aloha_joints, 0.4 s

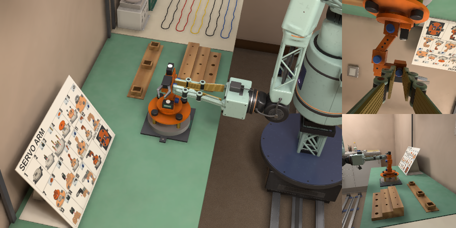R joints -66 51 128 -114 91 -3, 612 529 218, 100 -2 3, 2 100 -3, 19. Torso joints 54. Base. Camera 426 1780 1339, 12 -70 -71, -98 -20 4
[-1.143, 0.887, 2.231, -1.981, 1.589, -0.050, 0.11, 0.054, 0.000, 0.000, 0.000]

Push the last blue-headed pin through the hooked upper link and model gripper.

[-1.144, 0.893, 2.248, -1.998, 1.611, -0.029, 0.07, 0.054, 0.000, 0.000, 0.000]
